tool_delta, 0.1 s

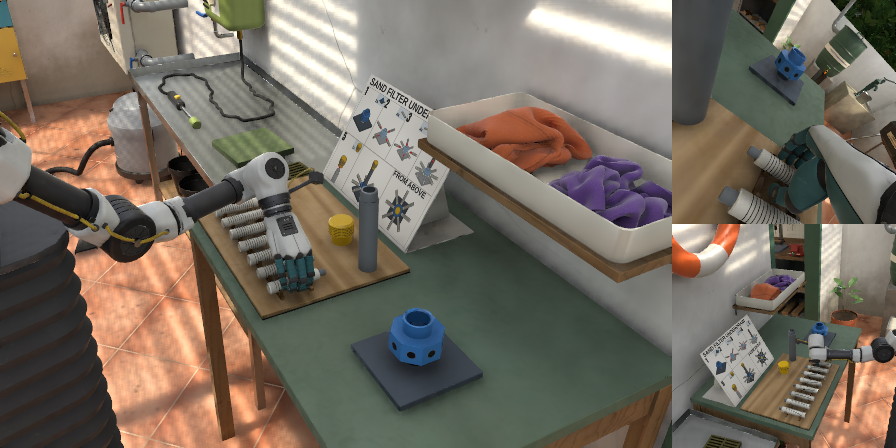R -82 796 1080, 0 100 -1, 45 0 -89, 35, tips 15 22 124, 21 72 125, 4 72 125, -12 73 122, -27 75 109. Base. Camera 832, 0 53 85, 100 1 0

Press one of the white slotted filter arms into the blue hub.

R500500500500500500495t500504500i500495500m500495500r500495500l500495500 B500500500
